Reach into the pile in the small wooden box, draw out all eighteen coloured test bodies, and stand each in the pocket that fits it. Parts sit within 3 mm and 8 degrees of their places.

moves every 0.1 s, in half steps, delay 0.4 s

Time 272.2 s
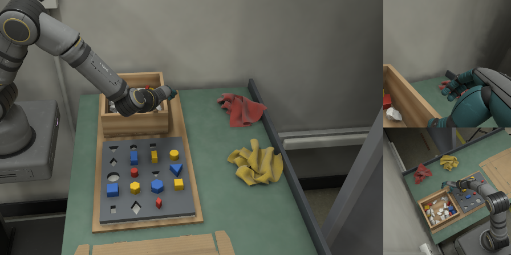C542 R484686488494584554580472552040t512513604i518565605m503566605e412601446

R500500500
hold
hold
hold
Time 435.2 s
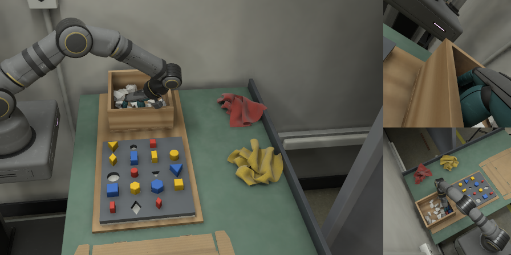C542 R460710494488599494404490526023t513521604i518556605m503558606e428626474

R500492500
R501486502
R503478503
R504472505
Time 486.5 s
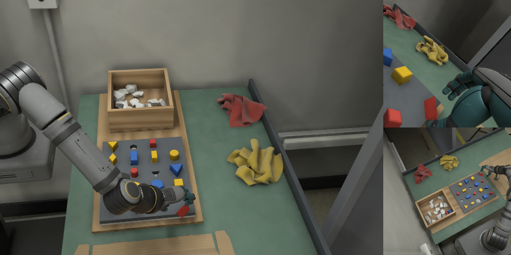C542 R498702399509595529593482531045t513510605i517568605m503568605e416620409

R496506489535530513500
R498506490537530512500
R498508490537532514500
R499508492537532514500
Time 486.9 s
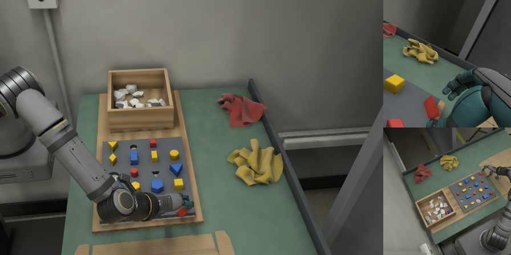C542 R497702398510588546598484511045t513510605i517568605m503568605e415621407

R499510492535532513500
R499510492535532513500
R500512494535530513500
R500512494535530513500
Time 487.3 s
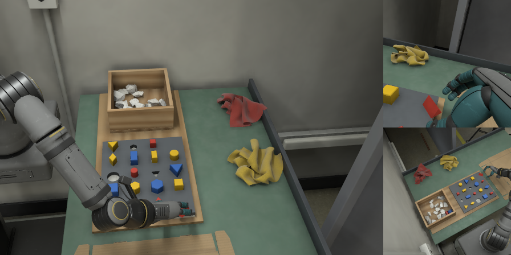C542 R497703396513579560599490492045t513510605i517568605m503568605e415623405

R500512494537532512500
R500512496537532512500
R502512495537532512500
R503512497535532513500
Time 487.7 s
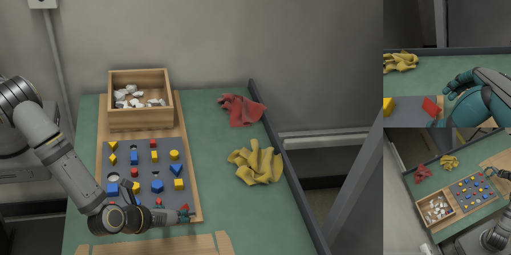C542 R497704395519567572597500475045t513510605i517568605m503568605e414625404

R501514497535532513500
R501514497535532513500
R503514497537532512500
R504514499537530512500
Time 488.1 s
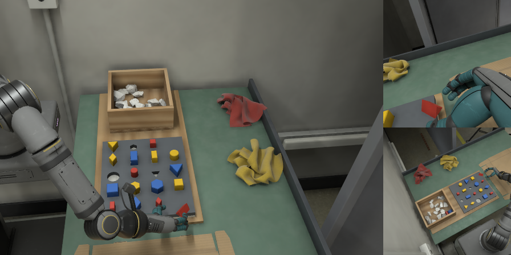C542 R497705395527554580591513460045t513510605i517568605m503568605e414626402

R504514499537530514500
R504516499535530513500
R503516501532528511500
R503512501525522510500
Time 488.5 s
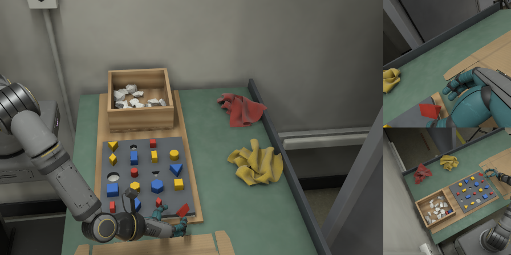C542 R498707394538541583582527449045t513510605i517568605m503568605e414627401

hold
R500502500508508503500
hold
R500500500
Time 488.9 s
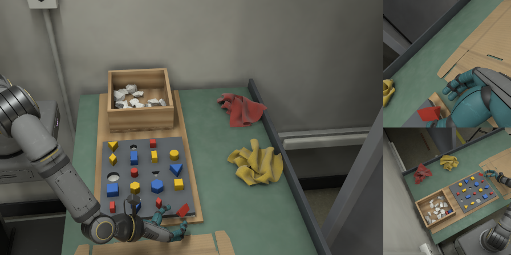C542 R499709394549528583571543444045t513510605i517568605m503568605e413628400

hold
hold
R503506507t500505500i500495500m500495500
R505510513
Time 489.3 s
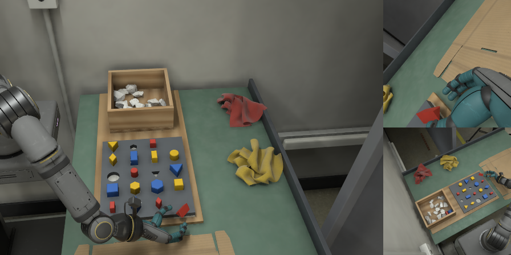C542 R499710394553523581566549443045t513510605i517568605m503568605e413628400

R509514518i500495500m500495500
R512512519t500505499i500495500m500495500
R512506519t500505499
R512502519t500501500i501500500m501500500
R512500519t500504500i500497500m500499500
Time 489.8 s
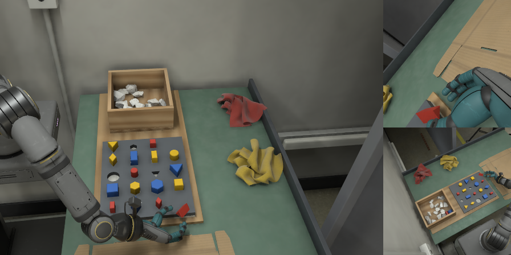C542 R500710395554523581566549442039t513513605i517565605m503564605e414629400

R513500517t500501500i500499500
Rt500502500i500498500
Rt500506499i500496499m500497499
R503500503t500501500i501500500m500499500
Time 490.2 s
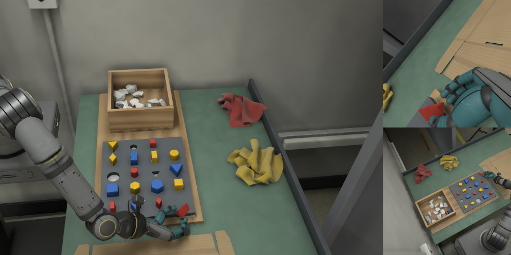C542 R501712398554523581566549442030t513517604i517560605m503560605e414630400

Ri500501500
Rm500501501
Rt500498500
hold
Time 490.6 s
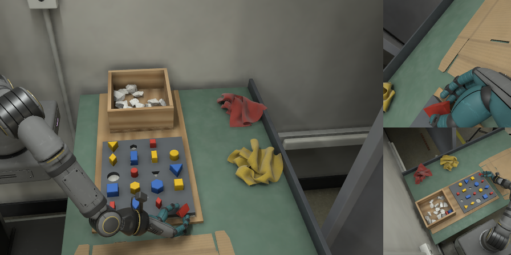C542 R503712400554523581566549442026t513520604i518558605m503559605e415630401

R500500500
R499502498
hold
R499502498
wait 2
R500500500t500505500i500496500m500494499
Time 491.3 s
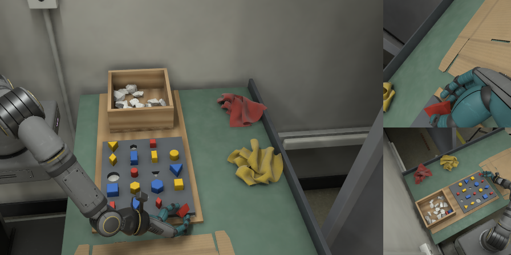C542 R503712400554523581566549442028t513519604i518559605m503559606e415630401

hold
Ri500496500m500495500
Rt500504500i500496500m500495500
Ri500496500m500496500
Rt500503500i500495500m500495500
Rt500501500i500495500m501500500
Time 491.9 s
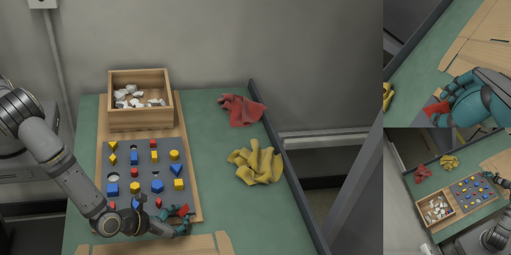C542 R503712399554523581566549442021t513522604i518557605m503555605e415630401

Rt500499500i500498500m500499500
Rt500504499i500498499m500498499
Rt501507498i500497498
hold
